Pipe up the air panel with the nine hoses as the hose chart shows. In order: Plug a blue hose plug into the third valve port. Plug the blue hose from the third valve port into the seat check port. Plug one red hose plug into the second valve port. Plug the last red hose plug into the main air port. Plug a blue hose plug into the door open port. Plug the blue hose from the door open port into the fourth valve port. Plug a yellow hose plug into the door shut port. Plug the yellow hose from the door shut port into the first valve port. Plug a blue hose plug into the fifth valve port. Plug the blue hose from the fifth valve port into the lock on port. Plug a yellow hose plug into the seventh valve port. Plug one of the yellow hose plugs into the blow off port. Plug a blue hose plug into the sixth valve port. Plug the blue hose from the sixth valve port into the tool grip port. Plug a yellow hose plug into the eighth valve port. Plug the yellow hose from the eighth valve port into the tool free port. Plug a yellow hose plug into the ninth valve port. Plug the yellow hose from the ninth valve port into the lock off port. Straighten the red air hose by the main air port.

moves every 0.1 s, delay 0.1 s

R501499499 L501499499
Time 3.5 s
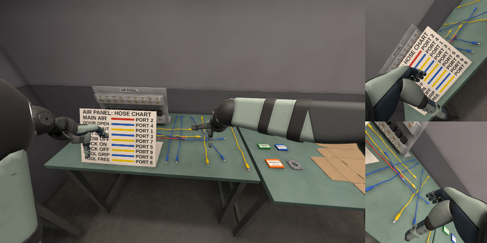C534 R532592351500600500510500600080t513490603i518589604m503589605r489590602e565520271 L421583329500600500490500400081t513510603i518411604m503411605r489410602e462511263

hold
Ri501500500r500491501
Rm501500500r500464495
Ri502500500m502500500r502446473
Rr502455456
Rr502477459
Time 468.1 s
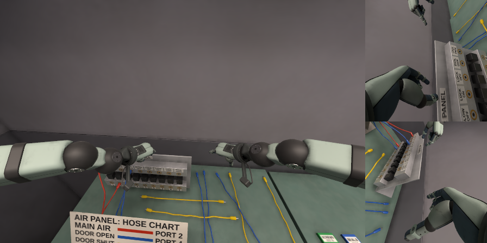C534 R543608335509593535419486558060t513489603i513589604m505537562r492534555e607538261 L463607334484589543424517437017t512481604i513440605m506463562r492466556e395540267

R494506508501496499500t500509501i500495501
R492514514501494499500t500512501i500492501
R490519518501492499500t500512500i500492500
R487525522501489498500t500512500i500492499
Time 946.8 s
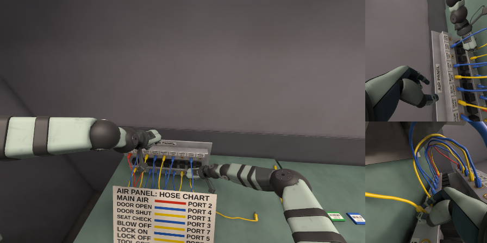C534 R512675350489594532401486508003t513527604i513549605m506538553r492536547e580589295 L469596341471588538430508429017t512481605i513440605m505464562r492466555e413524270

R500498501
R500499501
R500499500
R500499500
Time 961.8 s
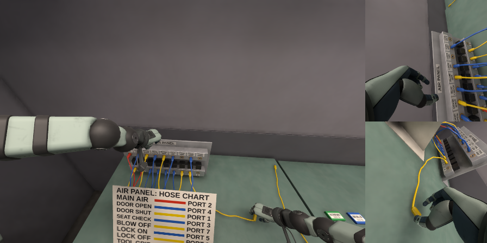C534 R593683305506599512420498560017t513519604i512560605m505536562r492534555e627580246 L468595342471588538430507429017t512481605i513440605m505464562r492466555e413524271

R500503499
R499503499500500499500
R499503499
R499503499
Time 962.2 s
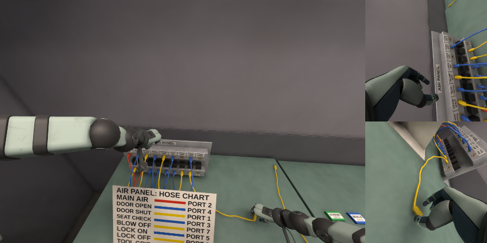C534 R593684305507599512420498560017t513519604i512560605m505536562r492534555e626580247 L468595342471588538430507429017t512481605i513440605m505464562r492466555e413524271

R500504499500501500500
R500504499
R500503499
R499503499
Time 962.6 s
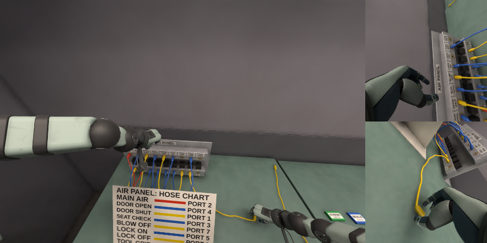C534 R593686305507599512420498561017t513519604i512560605m505536562r492534555e626581249 L468595342471588538430507429017t512481605i513440605m505464562r492466555e413524271

R499502499
R499501499
hold
R499500499
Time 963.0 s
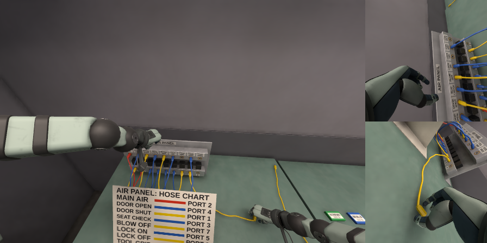C534 R593687305507599512420498561017t513519604i512560605m505536562r492534555e626582249 L468595342471588538430507429017t512481605i513440605m505464562r492466555e413524271

hold
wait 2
R500499500t500502500i500497500
R500499501t500504500i500495500
hold
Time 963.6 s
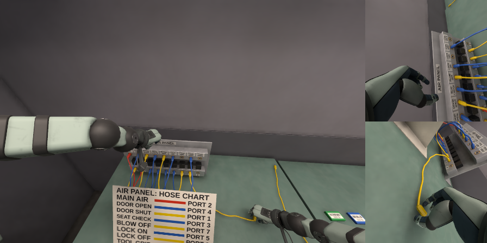C534 R593688306507599512420498561014t513520604i513558605m505536562r492534555e626582250 L468595342471588538430507429017t512481605i513440605m505464562r492466555e413524271

Rt500503500i500495500
Rt500503500i500495500
Ri501495500
Rt500503500i501495500
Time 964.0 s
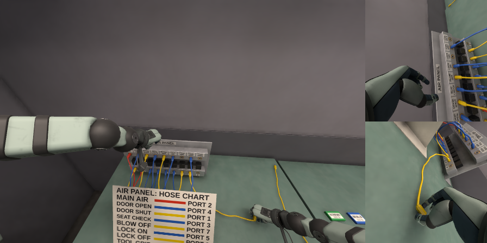C534 R593688306507599512420498561008t513524604i513552605m505536562r492534555e626582250 L468595342471588538430507429017t512481605i513440605m505464562r492466555e413524271

Rt500503500i501495500
Rt500503500i500495500
Rt500503501i500499500
Rt500502500i500496499
Rt500506498i501492497m500500498r500500498
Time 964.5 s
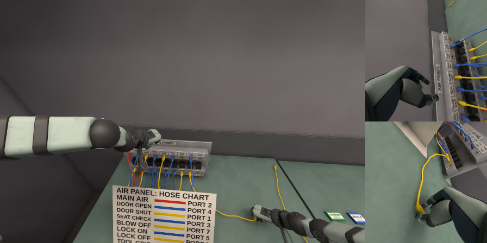C534 R593688306507599512420498560005t513525604i513549606m505536562r492534555e626582250 L468595342471588538430507429017t512481605i513440605m505464562r492466555e413524271

Rt501510497i502489496m500500497
Rt501510497r500500497
Rt501511497i502489496m500500497
Rm500500497r500500498
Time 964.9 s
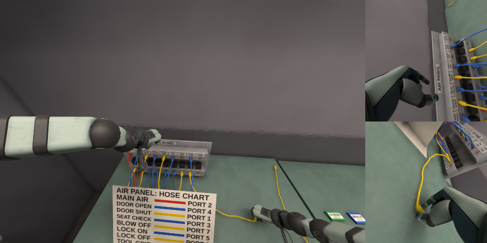C534 R593688306507599512420498561003t513526604i514548605m505537560r492534553e626582250 L468595342471588538430507429017t512481605i513440605m505464562r492466555e413524271

Rr500500498
Rm500500497r500500498
Re498497506 Le501495505
R500497499500502500500m500500498r500500498
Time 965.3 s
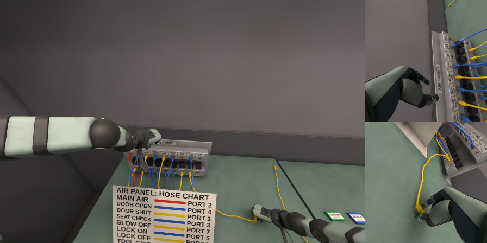C534 R593688306507599512420498561003t513526604i514547605m505537557r492534551e626582250 L468595342471588538430507429017t512481605i513440605m505464562r492466555e413524271

R500494500501504500500m500500498r500500498
R500491499501506499500
R500487500501509499500
R500486501501511499500m500501498r500501499
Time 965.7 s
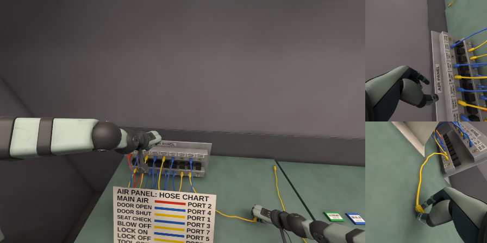C534 R594688306508599512424499565003t513526604i514547605m505537554r492534549e626582248 L468598341471588538430507429017t512481605i513440605m505464562r492466555e413525271

R500486501501513499500
R500487502501514498500
R499489502501514497500
R498490503502513496500t501512497r500501499
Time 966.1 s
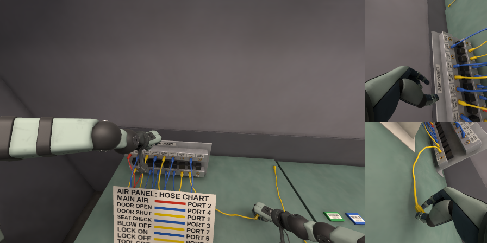C534 R594682307512599511437499577004t513526604i514547605m505538553r492535548e628581243 L468597342471588538430507429017t512481605i513440605m505464562r492466555e413525272

R499491503502513496500
R499490503501514496500
R499491503501514496500
R499492504502513496500
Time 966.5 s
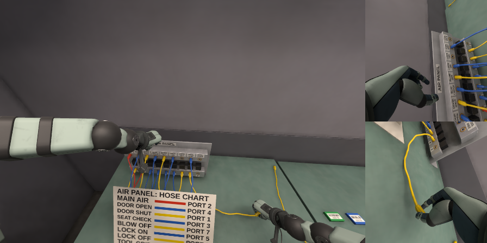C534 R594679308520597510453500588004t513526605i514548605m505538553r492536547e628580242 L468597342471588538430507429017t512481605i513440605m505464562r492466555e413525272

R499492504502513496500
R498492505501514496500
R499493505501514496500
R499494505501514496500
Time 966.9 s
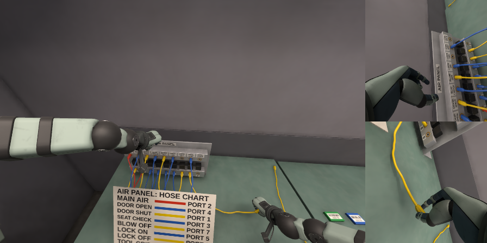C534 R594675310527596508472500596004t513526605i514548605m505538553r492536547e627579246 L468597342471588538430507429017t512481605i513440605m505464562r492466555e413525272

R500495505501513496500
R499495506501513495500
R499496506501514495500e489500526
R499496507501514496500
